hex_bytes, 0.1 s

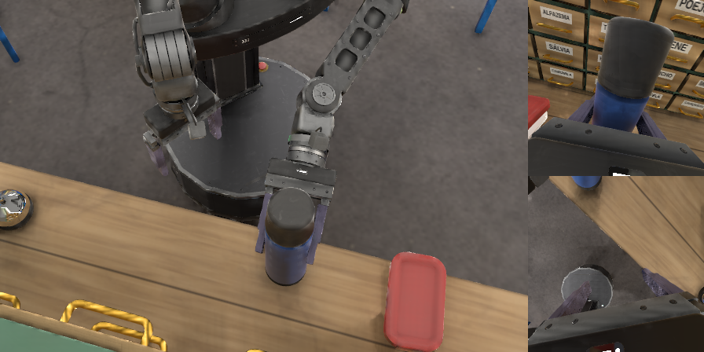R -142 882 530, -1 100 0, -76 -1 -65, 110. L 30 859 323, -22 30 -93, -97 0 23, 72. Camera 1024, 0 88 47, 100 1 0

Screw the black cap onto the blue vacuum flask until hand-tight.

80080080080080080000D7B580084E800800800686
